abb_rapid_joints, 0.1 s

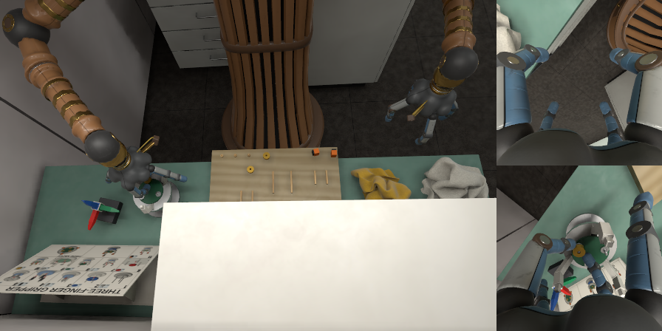R joints 77 71 -106 114 66 -84 41, 551 -395 137, 0 0 -100, 100 1 0, 26, tips 0 -23 177, 125 0 174, 1 23 178, -131 0 169. L joints -59 -55 67 130 50 -97 104, 341 499 109, 0 0 -100, -1 -100 0, 150, tips 0 85 179, 85 0 179, 0 -84 179, -84 0 179. Torso joints 498. Base. Camera 861 50 1125, -33 -10 -94, -1 99 -10
T_ROB_R: MoveAbsJ [76.5,70.8,-105.8,114.2,65.7,-84.1,41.3], vmax, fine, tool0;
T_ROB_R: g_MoveTo 25.8;
T_ROB_R: Set_thumb [0.0,-22.8,177.1];
T_ROB_R: Set_index [124.6,0.0,173.8];
T_ROB_R: Set_middle [0.7,22.5,177.6];
T_ROB_R: Set_ring [-130.7,0.0,169.4];
T_ROB_L: MoveAbsJ [-59.2,-55.2,67.2,130.1,49.7,-97.0,103.5], vmax, fine, tool0;
T_ROB_L: g_MoveTo 149.7;
T_ROB_L: Set_thumb [0.0,84.9,179.1];
T_ROB_L: Set_index [84.6,0.4,179.2];
T_ROB_L: Set_middle [0.1,-84.4,179.4];
T_ROB_L: Set_ring [-84.4,0.0,179.2];
Set_torso [498.4];
Set_base [0.0,0.0,0.0];

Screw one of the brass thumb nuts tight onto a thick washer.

T_ROB_R: MoveAbsJ [75.3,74.6,-108.1,114.2,68.2,-80.3,18.5], vmax, fine, tool0;
T_ROB_R: g_MoveTo 28.4;
T_ROB_R: Set_thumb [0.0,-23.6,178.3];
T_ROB_R: Set_index [138.6,0.0,163.8];
T_ROB_R: Set_middle [0.7,24.5,178.6];
T_ROB_R: Set_ring [-140.7,0.0,161.4];
T_ROB_L: MoveAbsJ [-59.2,-55.2,67.3,130.2,49.8,-97.1,103.6], vmax, fine, tool0;
T_ROB_L: g_MoveTo 150.2;
T_ROB_L: Set_thumb [0.0,85.1,179.1];
T_ROB_L: Set_index [84.5,0.3,179.2];
T_ROB_L: Set_middle [0.1,-84.7,179.4];
T_ROB_L: Set_ring [-84.7,0.0,179.2];
Set_torso [497.2];
